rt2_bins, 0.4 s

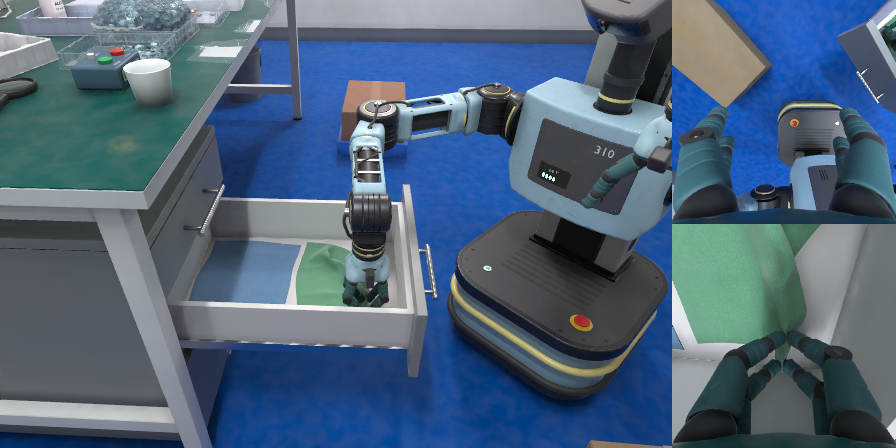R 540 -167 370, 1 0 -100, -78 63 -1, 0, tips 18 -5 132, 19 10 132, -19 6 132, -19 -11 132. L 386 182 699, 0 0 -100, 0 -100 0, 112, tips 19 66 131, 19 -66 131, -19 -66 131, -19 66 131. Camera 1017 280 1059, -53 -59 -60, -74 67 0

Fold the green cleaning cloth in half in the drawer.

0 150 107 125 128 128 137 255 128 128 128 128 128 128 128 128 128 128 128 128 128 128 128 128 128 128 0 128 128 128 128 128 128 128 128 128 128 128 128
